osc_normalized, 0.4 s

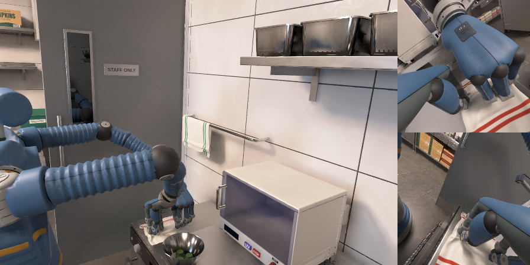R 613 7 32, 0 -1 -100, -3 100 -1, 0, tips 24 70 197, 37 84 201, 7 82 199, -22 82 194. L 755 6 33, 0 0 -100, -3 100 0, 0, tips 26 -67 198, 37 -83 201, 7 -82 200, -22 -82 194. Camera 90 -1157 859, 54 81 -23, 84 -54 4

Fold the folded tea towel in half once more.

[-0.001, 0.001, 0.025, 0.000, 0.000, 0.000, 0.57, -0.014, -0.270, 0.052, 0.006, 0.196, 0.028, -0.001, 0.151, 0.017, 0.000, 0.120, -0.002, -0.002, 0.001, 0.027, 0.008, 0.008, -0.001, 0.56, -0.016, 0.262, 0.046, 0.001, -0.211, 0.018, -0.001, -0.166, 0.017, 0.005, -0.125, 0.001]
